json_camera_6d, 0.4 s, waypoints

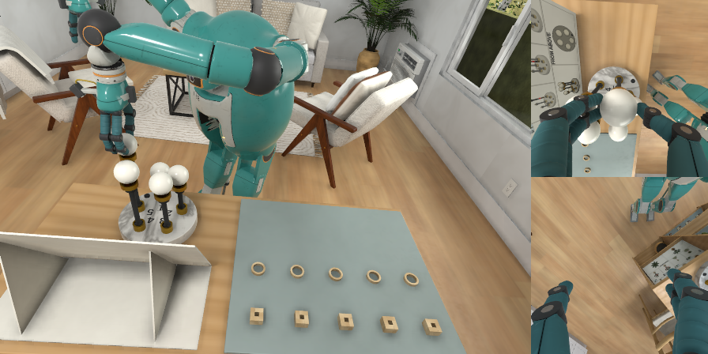R -554 -412 953, -10 78 62, 79 44 -43, 126, tips 0 -75 146, 12 74 147, -12 74 147. L -322 -82 702, -10 78 62, 2 -62 78, 43, tips 0 30 145, 12 -30 146, -12 -30 146. Base. Camera 646, 10 -78 -62
{"right": {"position": [-0.554, -0.412, 0.953], "rotation": [0.603, -0.446, 0.661, 0.792, 0.435, -0.429], "gripper": 0.126, "thumb": [0.000, -0.075, 0.146], "index": [0.012, 0.074, 0.147], "middle": [-0.012, 0.074, 0.147]}, "left": {"position": [-0.322, -0.082, 0.702], "rotation": [-0.995, -0.093, -0.045, 0.023, -0.624, 0.781], "gripper": 0.043, "thumb": [0.000, 0.030, 0.145], "index": [0.012, -0.030, 0.146], "middle": [-0.012, -0.030, 0.146]}, "base": [0.000, 0.000, 0.000]}

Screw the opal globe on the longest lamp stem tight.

{"right": {"position": [-0.554, -0.412, 0.953], "rotation": [0.603, -0.446, 0.661, 0.792, 0.435, -0.429], "gripper": 0.126, "thumb": [0.000, -0.075, 0.146], "index": [0.012, 0.074, 0.147], "middle": [-0.012, 0.074, 0.147]}, "left": {"position": [-0.322, -0.082, 0.702], "rotation": [-0.958, -0.245, 0.146, 0.266, -0.580, 0.770], "gripper": 0.029, "thumb": [0.000, 0.010, 0.139], "index": [0.012, -0.015, 0.142], "middle": [-0.012, -0.014, 0.142]}, "base": [0.000, 0.000, 0.000]}
